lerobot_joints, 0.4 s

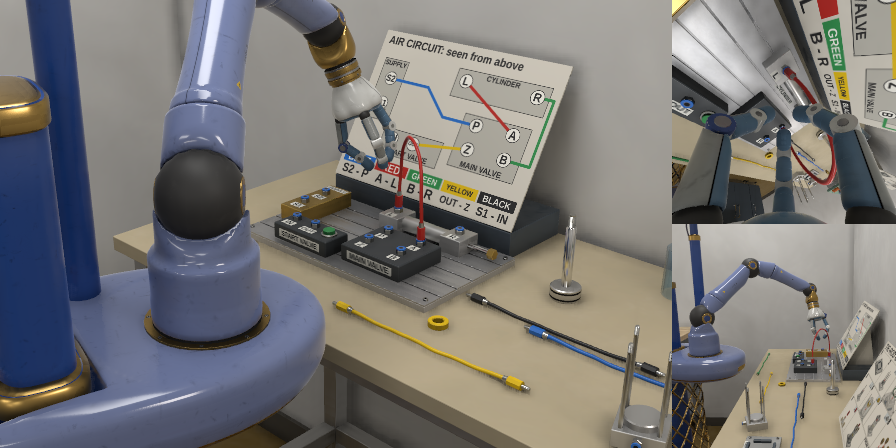R joints -60 45 -23 76 -8 59 94, 519 336 154, 29 -26 -92, 63 -67 39, 23, tips 0 -20 146, 17 10 146, -17 10 146. Torso joints 581. Base. Camera -334 -1049 731, 44 80 -40, 87 -49 0
{"j1.pos": -60.1, "j2.pos": 45.1, "j3.pos": -23.1, "j4.pos": 76.3, "j5.pos": -8.0, "j6.pos": 59.4, "j7.pos": 93.6, "grip.pos": 16, "thumb_x.pos": 0.0, "thumb_y.pos": -19.7, "thumb_z.pos": 146.5, "index_x.pos": 17.1, "index_y.pos": 9.7, "index_z.pos": 146.2, "middle_x.pos": -17.2, "middle_y.pos": 9.7, "middle_z.pos": 146.0, "t1.pos": 581.2, "forward.pos": 0.0, "left.pos": 0.0, "turn_left.pos": 0.0}

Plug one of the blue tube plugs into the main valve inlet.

{"j1.pos": -50.5, "j2.pos": 25.9, "j3.pos": -20.5, "j4.pos": 96.8, "j5.pos": 1.4, "j6.pos": 57.0, "j7.pos": 83.4, "grip.pos": 16, "thumb_x.pos": 0.0, "thumb_y.pos": -19.3, "thumb_z.pos": 146.1, "index_x.pos": 16.3, "index_y.pos": 9.3, "index_z.pos": 145.8, "middle_x.pos": -16.6, "middle_y.pos": 9.3, "middle_z.pos": 145.7, "t1.pos": 581.1, "forward.pos": 0.0, "left.pos": -0.1, "turn_left.pos": 0.0}
